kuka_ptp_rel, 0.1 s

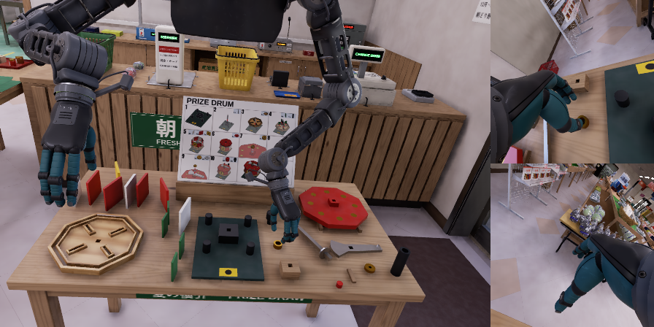R joints 39 47 -48 102 34 -68 44, 594 -249 1174, 0 0 -100, 100 0 0, 96, tips 15 -12 123, 21 106 124, 4 106 125, -13 107 122. L joints -2 32 -54 93 -22 -66 98, 342 202 865, -1 0 -100, -87 -49 1, 41, tips 15 -19 124, 23 -75 125, 7 -75 125, -10 -40 66. Torso joints 646. Base. Camera 1124 -11 1516, -88 9 -47, 5 99 10

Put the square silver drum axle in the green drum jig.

L: PTP_REL {A1 -0.02, A2 -0.07, A3 -0.09, A4 -0.21, A5 0.02, A6 -0.11, A7 0.32}
L: GRIP(41.2)
